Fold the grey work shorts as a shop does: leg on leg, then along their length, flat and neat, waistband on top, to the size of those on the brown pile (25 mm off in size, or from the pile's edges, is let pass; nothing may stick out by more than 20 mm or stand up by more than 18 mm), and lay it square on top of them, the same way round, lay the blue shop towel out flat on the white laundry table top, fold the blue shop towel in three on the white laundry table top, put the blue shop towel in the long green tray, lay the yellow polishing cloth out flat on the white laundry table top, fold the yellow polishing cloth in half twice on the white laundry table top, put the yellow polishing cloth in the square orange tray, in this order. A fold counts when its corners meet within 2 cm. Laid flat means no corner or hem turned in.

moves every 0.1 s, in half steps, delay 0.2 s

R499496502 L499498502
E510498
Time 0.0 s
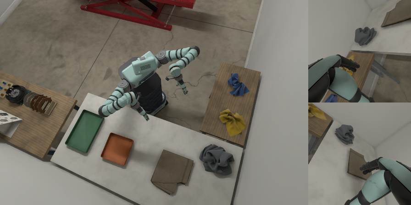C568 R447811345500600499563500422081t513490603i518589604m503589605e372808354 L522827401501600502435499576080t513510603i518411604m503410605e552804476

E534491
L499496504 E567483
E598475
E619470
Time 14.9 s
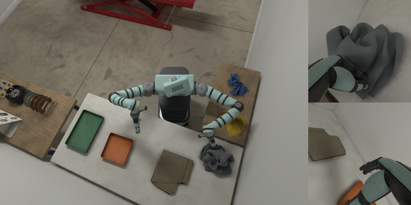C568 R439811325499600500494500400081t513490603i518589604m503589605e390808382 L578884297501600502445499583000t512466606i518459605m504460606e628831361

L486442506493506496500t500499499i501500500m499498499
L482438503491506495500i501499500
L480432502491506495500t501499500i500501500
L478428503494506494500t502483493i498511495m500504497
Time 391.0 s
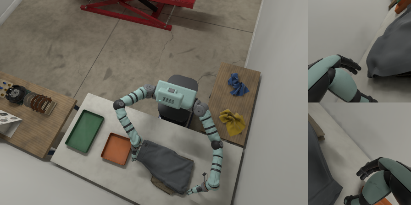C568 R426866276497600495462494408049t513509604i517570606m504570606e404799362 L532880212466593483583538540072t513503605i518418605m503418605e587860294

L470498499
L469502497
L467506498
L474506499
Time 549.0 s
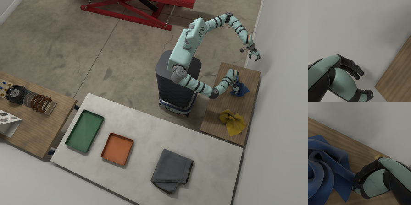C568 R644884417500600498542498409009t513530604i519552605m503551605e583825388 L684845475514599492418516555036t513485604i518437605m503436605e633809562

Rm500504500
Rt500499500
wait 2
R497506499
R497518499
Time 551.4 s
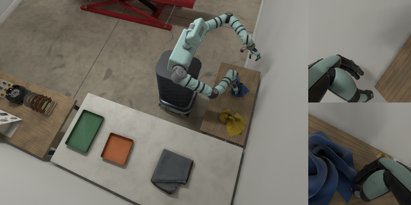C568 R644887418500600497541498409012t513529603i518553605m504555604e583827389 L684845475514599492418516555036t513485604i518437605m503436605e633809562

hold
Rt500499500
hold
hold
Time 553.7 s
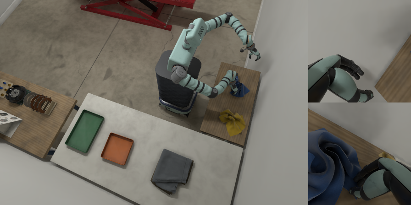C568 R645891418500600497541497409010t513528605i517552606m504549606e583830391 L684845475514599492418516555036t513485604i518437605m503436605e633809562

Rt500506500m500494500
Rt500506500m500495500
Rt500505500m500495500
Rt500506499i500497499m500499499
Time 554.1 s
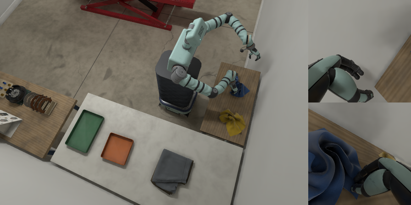C568 R645891419500600497541497409001t513534605i517553606m503542606e583830391 L684845475514599492418516555036t513485604i518437605m503436605e633809562

Rt501516494i500489497m500495497
Rt503528486i499481492m501491494
Rt505533479i499477489m501488493
Rt504528482
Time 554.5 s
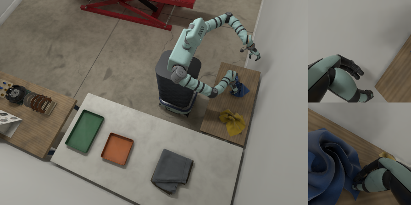C568 R645891419500600497541497409000t513541604i517549605m503539605e583830391 L684845475514599492418516555036t513485604i518437605m503436605e633809562

Rm501492495
R496500500500498500500t505523484i499480490
R494486501500496500500
R492470497500494500500
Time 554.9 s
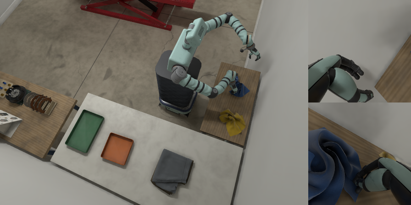C568 R645891419500600497542497409000t512547601i518546604m504533601e583830391 L684845475514599492418516555036t513485604i518437605m503436605e633809562

R491462495497494499500
R492468497497494499500t506522485i499483491
R495482498
R496492500
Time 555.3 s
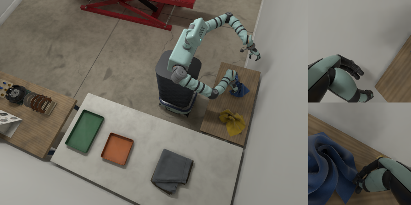C568 R644886418501600496546496411000t511548601i518545604m504533601e582827388 L684845475514599492418516555036t513485604i518437605m503436605e633809562

Rt506521485m500498498
hold
R500496496
R506492484500504500500
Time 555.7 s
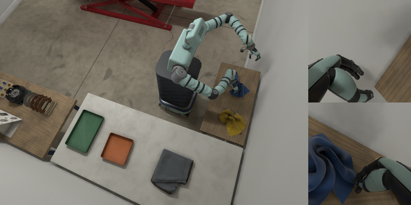C568 R643884418501600496546496411000t511548601i517545604m504533601e582826387 L684845475514599492418516555036t513485604i518437605m503436605e633809562

R509490476500508500500
R505494482
hold
hold
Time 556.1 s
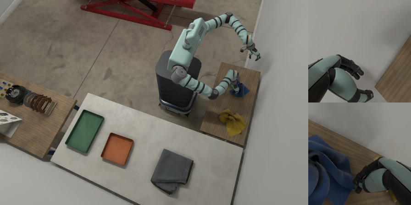C568 R645883415500600496543496410000t511548600i517545604m504533600e582826387 L684845475514599492418516555036t513485604i518437605m503436605e633809562

R496496502
R494494505499500498500t505515490i499488494m500502501
R493490508499502498500t502491502i500505501m500519506
R491490509497502499500t502469505i501523502m499534506
R491492509497502499500t501462505i501526501m499537506
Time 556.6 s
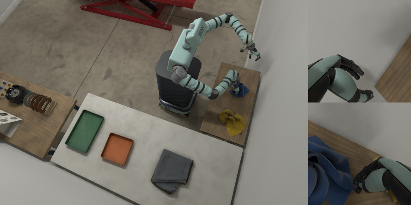C568 R645883415501600495543495410000t511547600i517546604m504533600e582825387 L684845475514599492418516555036t513485604i518437605m503436605e633809562

Rt499468503
Rt499479499m500514499
Rm500507500
hold
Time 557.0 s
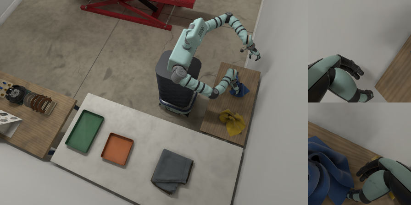C568 R644882417502600494542494409043t513515606i517572606m503568606e583825387 L684845475514599492418516555036t513485604i518437605m503436605e633809562

hold
hold
hold
R493496503t500505500i500498500m500497500
R490498507500498500500t500510500i500492500m500492500
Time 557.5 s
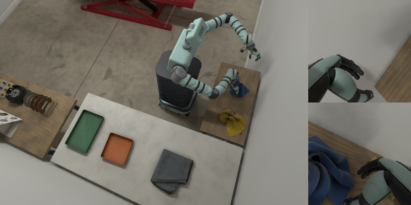C568 R644882417501600494542494409058t512504604i517575605m503575606e583825387 L684845475514599492418516555036t513485604i518437605m503436605e633809562

R489498509500496500500t500513500i500489500m500488500
R488498512500494500500t500512500i500489500m500488500
R488498512500494500500t500510500i500488500m500487500
R488498512500494500500t500509500i500487500m500487500
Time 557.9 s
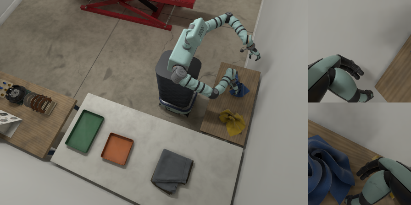C568 R643882418502600494543494410043t512512604i517568606m503567606e583825387 L684845475514599492418516555036t513485604i518437605m503436605e633809562

R489496509t500509500i500488500m500491500
R490496507502496499500t500509500i500493499m500494499
Rt500503500i500496499m500497499
R496498502500500500500t500503500
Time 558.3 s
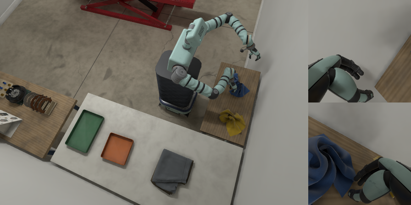C568 R641882421502600494547494412016t512524604i517553606m503552606e583825387 L684845475514599492418516555036t513485604i518437605m503436605e633809562

Rt501504498i500496499m500497499
R497496499t500501500i500500501m500499500
Rt501505499i500498500m500499500
Rt501511497i500494498m500497499
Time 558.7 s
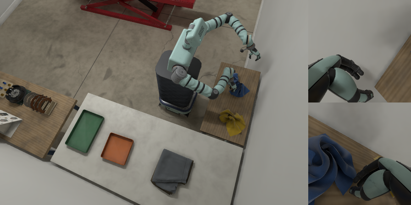C568 R640882421502600494548494412005t513530604i517547605m503548605e583826387 L684845475514599492418516555036t513485604i518437605m503436605e633809562

Rt500499500i500499500m500500501
Ri500503501m500501501
R497498499t499495502
R498508501m500501500
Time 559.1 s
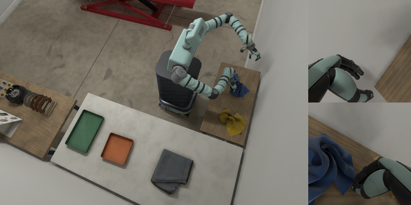C568 R640882421502600494548494412000t513534603i517546605m503547605e583826387 L684845475514599492418516555036t513485604i518437605m503436605e633809562

R501518502
R501524502
R499528503
R498524501
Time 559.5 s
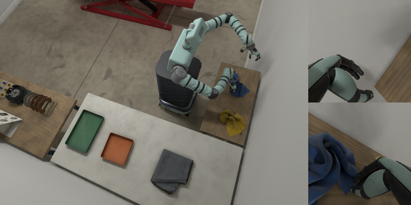C568 R641885422502600494548494412006t512530605i517548605m503548605e582827388 L684845475514599492418516555036t513485604i518437605m503436605e633809562

R497516499
R499508498
R499502498
hold
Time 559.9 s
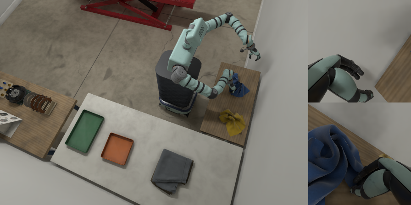C568 R641891422502600494548494412006t512530605i517549605m503549605e582830390 L684845475514599492418516555036t513485604i518437605m503436605e633809562

hold
R489500500500498500500t501499500
R481500502500496500500
R474500505500494500500
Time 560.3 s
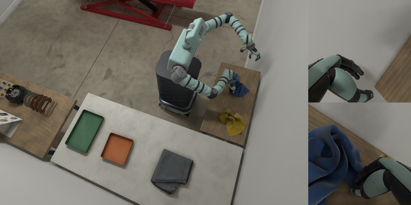C568 R641891422502600494548494412005t512531605i517549605m503549605e582830390 L684845475514599492418516555036t513485604i518437605m503436605e633809562

R468500508500494500500i501500500
R467498508500494500500
R467500510501492502500
R468500508501492502500t499498500
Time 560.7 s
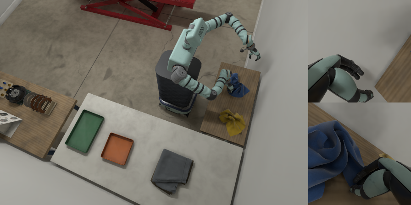C568 R636891423503600494552494415005t513531604i518549606m503548605e580831387 L684845475514599492418516555036t513485604i518437605m503436605e633809562

R470500507500494500500
R470500507500494500500e496498491
R470500507501494502500
R474500505501494502500
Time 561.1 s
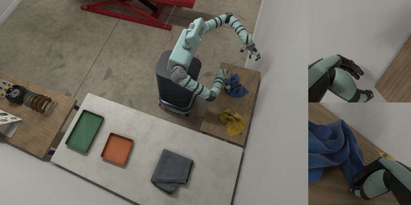C568 R630891425503600494556494418006t513530604i518549606m503548605e579832384 L684845475514599492418516555036t513485604i518437605m503436605e633809562

R480502505500496500500i499500499
R488502503
Rt499499501
Ri500501500
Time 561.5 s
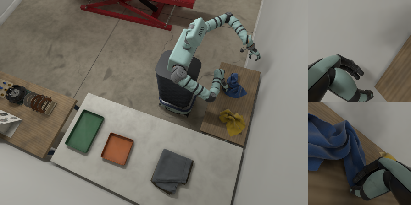C568 R625891426503600495559494420006t513530604i518549605m503548605e578831383 L684845475514599492418516555036t513485604i518437605m503436605e633809562

Rt500503499i500498499m500498499
Rt501508497i500494499m500496499
R495496498
R497484497
R497476497t499494502i500504501m500503501
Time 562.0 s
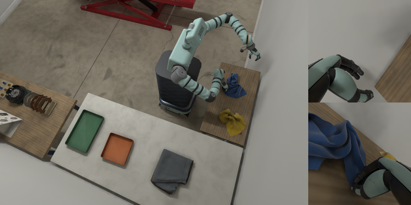C568 R625891427503600495559494420000t514535603i517545604m503546604e578831383 L684845475514599492418516555036t513485604i518437605m503436605e633809562

R497472499
R500474500i500503501
hold
hold
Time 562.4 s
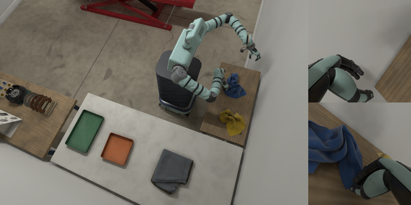C568 R625887426503600495559494420004t513532604i518548605m503548605e578829382 L684845475514599492418516555036t513485604i518437605m503436605e633809562

hold
R498494496t500495500i500504500m500505500
R501492493t500490500i500510500m500510500
R507488490t500485500i500515500m500514500
R510486487t500483500i500517500m500515500
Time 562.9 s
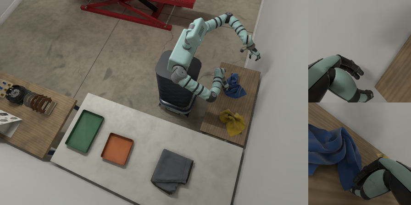C568 R625886426503600495559494420008t513529604i518550605m503549605e579828381 L684845475514599492418516555036t513485604i518437605m503436605e633809562

R510484487t500483500i500516500m500516500
R508482488t500489500
R506486489
R503490492
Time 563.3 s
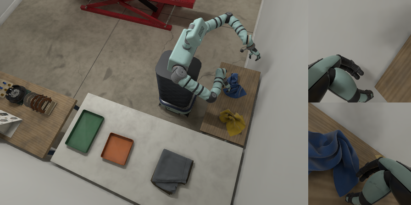C568 R628883424503600495559494420045t513511605i518569606m503567605e578826380 L684845475514599492418516555036t513485604i518437605m503436605e633809562

hold
hold
hold
R499502503t500504500i500496500m500496500
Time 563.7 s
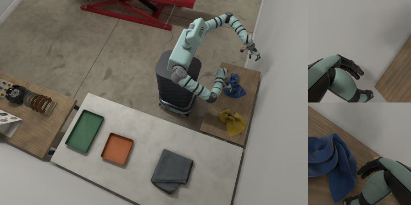C568 R629882422503600495559494420056t513505605i518574606m503573605e578825379 L684845475514599492418516555036t513485604i518437605m503436605e633809562

R501508508500502500500t500510500i500495500m500497500
R504514509t500503500i500499500m500498500
R507518510500502500500t500504500i500498500m500498500
R506518508500504500500t500498500i500499500m500499500
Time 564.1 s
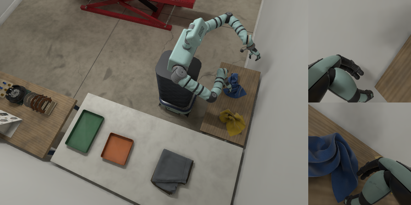C568 R630883423503600495559494419047t513511605i518570606m503571605e579826380 L684845475514599492418516555036t513485604i518437605m503436605e633809562

R504518505t500498500i500499500
R501516502
R498514501
R497512499
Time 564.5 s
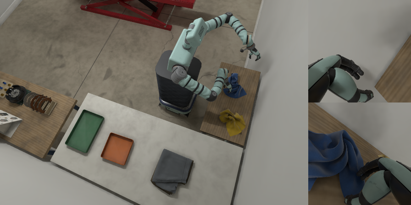C568 R631888425502600494557494418047t513510605i518569606m503570605e580829384 L684845475514599492418516555036t513485604i518437605m503436605e633809562

R497508499
R498504501
R498504501
R497504499500502500500
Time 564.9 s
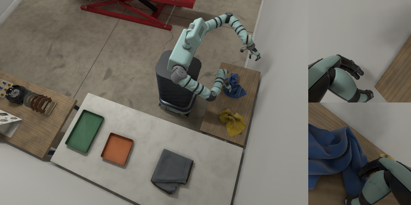C568 R632891425502600494557494418048t512510605i518569606m503570605e579831385 L684845475514599492418516555036t513485604i518437605m503436605e633809562

hold
hold
Rt501505500i500496500m500495500
hold
Ri500495500m500495500
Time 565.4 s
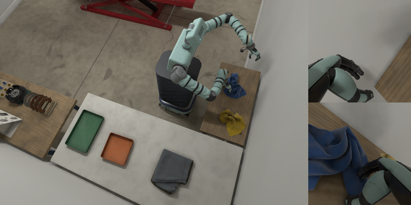C568 R632891425502600495557495418047t512510604i518569606m503570605e579831385 L684845475514599492418516555036t513485604i518437605m503436605e633809562

Rt501505500i500495500m500495500
Ri500494500m500495500
Rt501501500i500494500m500495500
Rt501500500i500494500m500495500
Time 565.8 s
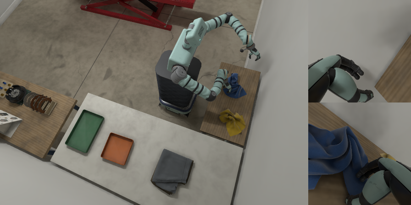C568 R632891425502600495557495418040t511511604i518564606m503563605e579831385 L684845475514599492418516555036t513485604i518437605m503436605e633809562

Ri500494500m500495500
Ri500494500m500495500
Ri500494500m500495500
Ri500493500m500495500
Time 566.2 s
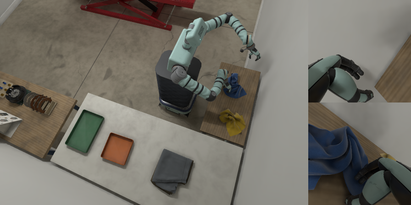C568 R632891425502600495557495418034t511510604i517557606m503557605e579831385 L684845475514599492418516555036t513485604i518437605m503436605e633809562

Ri500493500m500495500
Ri500493499m500495500
Ri500493499m500495500
Ri500494499m500495500
